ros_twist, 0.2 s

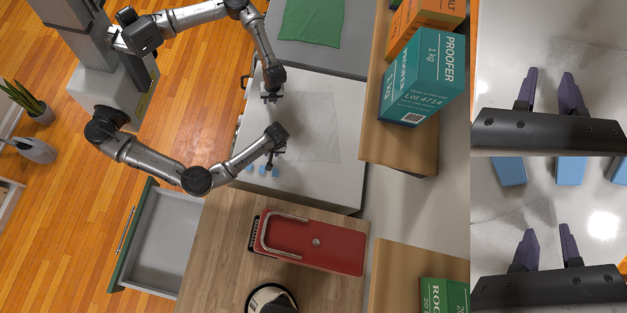R 634 -80 883, 0 1 -100, -98 -19 0, 31. L 578 160 882, 0 1 -100, 95 30 0, 31. Base. Camera 598 -535 2036, -8 32 -94, 97 24 0

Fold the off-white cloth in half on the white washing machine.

right_twist: {linear: {x: 0.010, y: 0.027, z: -0.071}, angular: {x: 0.00, y: 0.01, z: -0.08}}
right_gripper: {position: 0.031}
left_twist: {linear: {x: 0.015, y: -0.016, z: -0.066}, angular: {x: -0.01, y: 0.00, z: 0.08}}
left_gripper: {position: 0.031}
cmd_vel: {linear: {x: 0.000, y: 0.000}, angular: {z: 0.00}}
